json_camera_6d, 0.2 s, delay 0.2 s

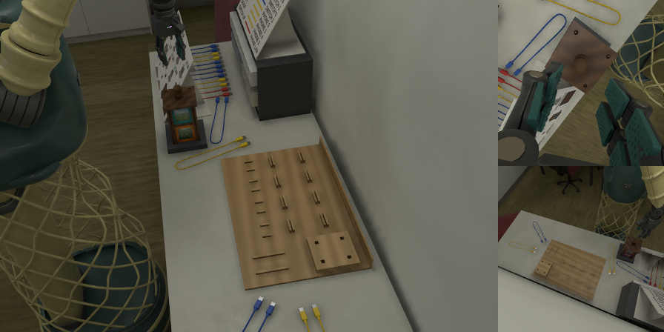R -259 -372 1658, 4 71 70, -88 36 -32, 50. Base. Camera 2068, -5 -72 -70
{"arm": {"position": [-0.259, -0.372, 1.658], "rotation": [0.477, 0.601, -0.642, -0.878, 0.360, -0.316], "gripper": 0.050}, "base": [0.000, 0.000, 0.000]}

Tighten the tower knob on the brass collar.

{"done": true}
